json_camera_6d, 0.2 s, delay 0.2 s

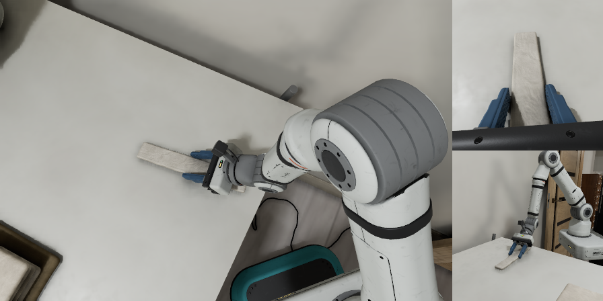R -82 37 830, -79 -4 62, 31 -89 34, 47. Camera 807, 1 -35 -94
{"arm": {"position": [-0.082, 0.037, 0.830], "rotation": [-0.535, -0.462, -0.707, 0.310, -0.886, 0.344], "gripper": 0.047}}

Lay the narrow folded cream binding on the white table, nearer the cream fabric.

{"arm": {"position": [-0.084, 0.034, 0.806], "rotation": [-0.536, -0.461, -0.707, 0.310, -0.887, 0.344], "gripper": 0.043}}
